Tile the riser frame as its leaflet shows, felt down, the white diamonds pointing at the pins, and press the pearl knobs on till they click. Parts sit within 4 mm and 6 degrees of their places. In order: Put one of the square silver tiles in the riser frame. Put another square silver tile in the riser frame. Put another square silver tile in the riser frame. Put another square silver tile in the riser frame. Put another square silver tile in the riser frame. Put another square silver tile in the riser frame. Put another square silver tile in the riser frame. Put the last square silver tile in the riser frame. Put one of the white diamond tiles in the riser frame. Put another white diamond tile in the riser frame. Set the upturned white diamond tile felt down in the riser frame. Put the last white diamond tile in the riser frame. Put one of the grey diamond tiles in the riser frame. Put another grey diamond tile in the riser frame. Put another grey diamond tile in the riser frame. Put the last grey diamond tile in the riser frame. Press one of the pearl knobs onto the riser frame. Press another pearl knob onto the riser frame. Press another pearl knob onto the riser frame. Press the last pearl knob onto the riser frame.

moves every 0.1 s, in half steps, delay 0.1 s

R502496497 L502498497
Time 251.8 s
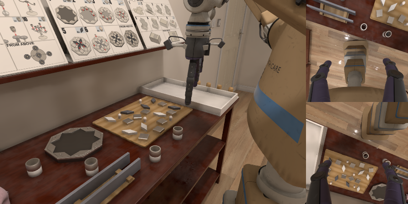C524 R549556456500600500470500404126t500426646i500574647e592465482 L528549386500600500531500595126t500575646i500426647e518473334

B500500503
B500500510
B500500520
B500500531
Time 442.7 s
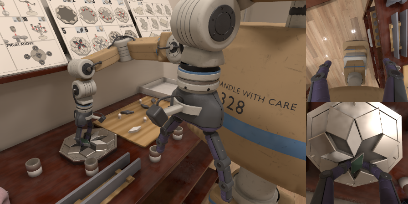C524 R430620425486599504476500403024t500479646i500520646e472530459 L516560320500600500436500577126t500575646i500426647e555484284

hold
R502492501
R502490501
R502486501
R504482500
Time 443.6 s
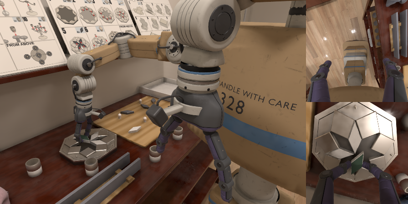C524 R430615425486599504478501402024t500479646i500520646e472525460 L516560320500600500436500577126t500575646i500426647e555484284

R528478523506484497500
R538472531507480495500
R545472537510478494500
R555474545511476493500
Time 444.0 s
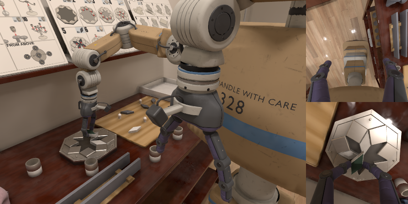C524 R436611430488599507489505401024t500479646i500520646e474516461 L516560320500600500436500577126t500575646i500426647e555484284

R559478550512478491500
R556482550512478491500
R556486550513478489500
R557486553515478490500
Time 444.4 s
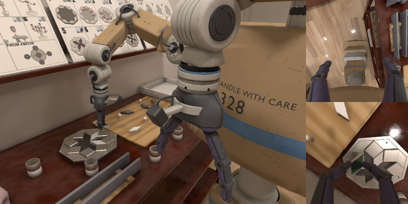C524 R449607442493599515509516402024t500479646i500520646e479499462 L516560320500600500436500577126t500575646i500426647e555484284

R555488552516480488500
R554488551517478487500
R555490552517478487500
R556490555515480486500
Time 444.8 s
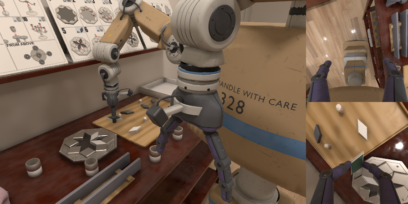C524 R461605454498597525526525407024t500479646i500520646e482493461 L516560320500600500436500577126t500575646i500426647e555484284

R556492555516480484500
R553492553517480482500
R551494552517480482500
R552496555517480482500
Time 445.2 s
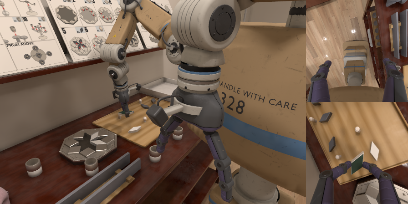C524 R472604466505593536542531415024t500479646i500520646e483490460 L516560320500600500436500577126t500575646i500426647e555484284

R552496555518480480500
R552494555519480479500
R552496555519482479500
R552500557519482479500
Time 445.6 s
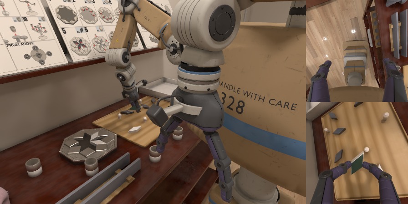C524 R481604476511587548557534425024t500479646i500520646e482491460 L516560320500600500436500577126t500575646i500426647e555484284

R551500556519482479500
R549498555518482476500
R549496555519484474500
R550498558519484474500
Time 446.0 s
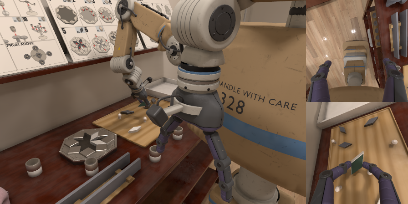C524 R492603490519576562573531439024t500479646i500520646e478497460 L516560320500600500436500577126t500575646i500426647e555484284

R550498558519486474500
R550498558520486472500
R548500557519486471500
R550502558520486470500
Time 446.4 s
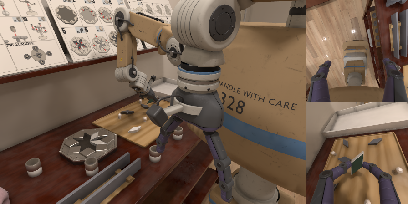C524 R501603501525565572583524449024t500479646i500520646e476504460 L516560320500600500436500577126t500575646i500426647e555484284

R549506555519488471500
R546512553520490470500
R539524545521490468500
R531532534520492470500
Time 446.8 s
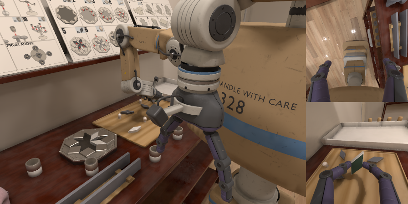C524 R511605514532548582590510459024t500479646i500520646e475518463 L516560320500600500436500577126t500575646i500426647e555484284

R520532521516494477500
R515526513509496484500
R509522505504498493500
R504522500
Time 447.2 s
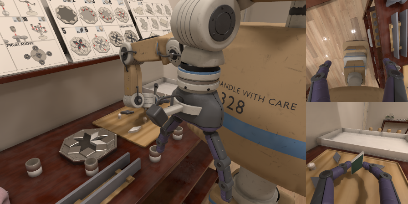C524 R514611518535535587593499462024t500479646i500520646e479536465 L516560320500600500436500577126t500575646i500426647e555484284

R502518497
R502512497
R501506498
hold
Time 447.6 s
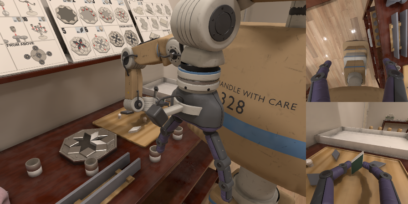C524 R514615518535535587593500463024t500479646i500520646e481541464 L516560320500600500436500577126t500575646i500426647e555484284

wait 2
R503498495
R500498488
R497500485e491510488
R498502483e485510482
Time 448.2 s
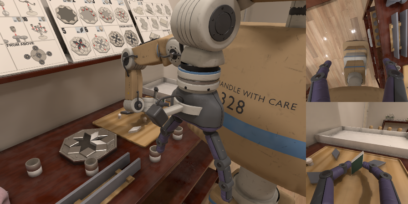C524 R514615517535535587593500463024t500479646i500520646e481541464 L516560320500600500436500577126t500575646i500426647e555484284

R496502482e484510479
R496500479e482510478
R494502478
R494502478e482510478
